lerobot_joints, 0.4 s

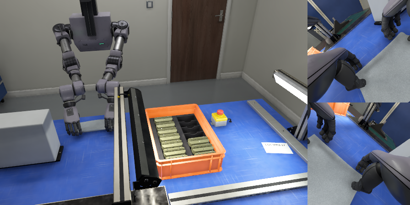R joints 60 -15 28 -7 -51 4, 759 -76 868, 1 4 -100, 98 18 2, 37, tips 15 21 124, 23 73 125, 5 73 126, -13 73 122, -34 74 109. L joints 58 -14 33 -7 -54 2, 757 95 868, 1 -4 -100, -99 17 -2, 37, tips 15 -21 125, 23 -73 126, 5 -73 125, -13 -73 122, -34 -74 109. Torso joints 411. Base. Camera 1789 198 1645, -84 12 -53, 15 99 -2
{"right_j1.pos": 60.1, "right_j2.pos": -15.3, "right_j3.pos": 28.3, "right_j4.pos": -7.5, "right_j5.pos": -51.3, "right_j6.pos": 3.6, "right_grip.pos": 39, "right_thumb_x.pos": 14.7, "right_thumb_y.pos": 20.8, "right_thumb_z.pos": 124.3, "right_index_x.pos": 22.8, "right_index_y.pos": 73.1, "right_index_z.pos": 125.0, "right_middle_x.pos": 5.0, "right_middle_y.pos": 73.1, "right_middle_z.pos": 125.5, "right_ring_x.pos": -13.1, "right_ring_y.pos": 73.4, "right_ring_z.pos": 121.8, "right_little_x.pos": -33.6, "right_little_y.pos": 73.6, "right_little_z.pos": 109.5, "left_j1.pos": 57.9, "left_j2.pos": -13.9, "left_j3.pos": 33.2, "left_j4.pos": -6.6, "left_j5.pos": -53.6, "left_j6.pos": 2.5, "left_grip.pos": 38, "left_thumb_x.pos": 14.6, "left_thumb_y.pos": -21.0, "left_thumb_z.pos": 124.6, "left_index_x.pos": 22.8, "left_index_y.pos": -72.8, "left_index_z.pos": 125.8, "left_middle_x.pos": 5.0, "left_middle_y.pos": -72.9, "left_middle_z.pos": 125.4, "left_ring_x.pos": -13.1, "left_ring_y.pos": -73.3, "left_ring_z.pos": 121.6, "left_little_x.pos": -33.7, "left_little_y.pos": -73.9, "left_little_z.pos": 109.1, "t1.pos": 410.7, "forward.pos": 0.0, "left.pos": 0.0, "turn_left.pos": 0.0}

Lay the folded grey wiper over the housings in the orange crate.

{"right_j1.pos": 57.4, "right_j2.pos": -15.6, "right_j3.pos": 36.7, "right_j4.pos": -7.2, "right_j5.pos": -57.0, "right_j6.pos": 2.3, "right_grip.pos": 39, "right_thumb_x.pos": 14.8, "right_thumb_y.pos": 20.6, "right_thumb_z.pos": 124.3, "right_index_x.pos": 23.0, "right_index_y.pos": 73.2, "right_index_z.pos": 125.0, "right_middle_x.pos": 5.0, "right_middle_y.pos": 73.3, "right_middle_z.pos": 125.5, "right_ring_x.pos": -13.3, "right_ring_y.pos": 73.5, "right_ring_z.pos": 121.8, "right_little_x.pos": -33.9, "right_little_y.pos": 73.3, "right_little_z.pos": 109.5, "left_j1.pos": 55.6, "left_j2.pos": -14.2, "left_j3.pos": 40.6, "left_j4.pos": -6.4, "left_j5.pos": -58.8, "left_j6.pos": 1.1, "left_grip.pos": 39, "left_thumb_x.pos": 14.7, "left_thumb_y.pos": -21.3, "left_thumb_z.pos": 124.6, "left_index_x.pos": 23.0, "left_index_y.pos": -72.4, "left_index_z.pos": 125.8, "left_middle_x.pos": 5.0, "left_middle_y.pos": -72.4, "left_middle_z.pos": 125.3, "left_ring_x.pos": -13.3, "left_ring_y.pos": -72.7, "left_ring_z.pos": 121.5, "left_little_x.pos": -33.9, "left_little_y.pos": -73.4, "left_little_z.pos": 109.1, "t1.pos": 410.6, "forward.pos": 0.0, "left.pos": 0.0, "turn_left.pos": 0.0}
